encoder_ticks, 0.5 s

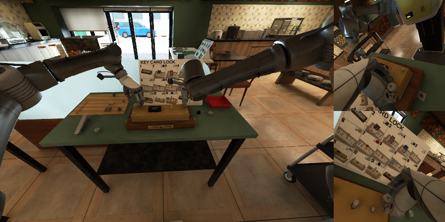R joints 113 56 -111 120 66 -65 110, 658 -134 97, 0 2 -100, 97 -26 0, 33, tips 14 26 135, 26 75 135, 7 75 135, -11 44 71. L joints 90 51 -72 77 134 -84 -74, 661 141 99, 1 -1 -100, 48 88 -1, 33, tips 15 -26 134, 26 -75 136, 7 -75 136, -11 -44 71. Torso joints 533. Base. Camera 142 -4 445, 79 -4 -62, -6 -100 0
3337,2687,788,3415,2800,1303,3299,33,14,26,135,26,75,135,7,75,135,-11,44,71,3076,2625,1224,2926,3574,1097,1206,33,15,-26,134,26,-75,136,7,-75,136,-11,-44,71,533,0,0,2048

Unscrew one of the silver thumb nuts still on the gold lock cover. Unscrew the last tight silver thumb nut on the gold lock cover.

3359,2600,793,3361,2925,1151,3511,33,15,26,135,26,75,136,7,76,135,-11,44,71,3099,2530,1215,2797,3579,902,963,33,14,-26,134,26,-76,136,7,-74,136,-11,-44,71,533,0,0,2048
